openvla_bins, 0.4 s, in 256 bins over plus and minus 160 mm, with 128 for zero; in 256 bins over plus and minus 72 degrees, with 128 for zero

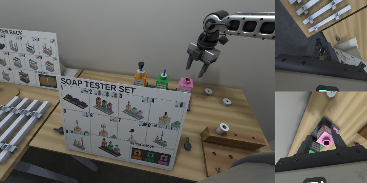R 261 -96 577, -1 66 75, 55 63 -55, 60. L -482 43 337, 0 66 75, 79 -46 40, 32. Base. Head -17 49. Camera 535, 0 -66 -75

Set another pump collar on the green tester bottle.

188 155 161 128 119 117 139 128 128 128 128 128 128 73 128 128 128 128 128
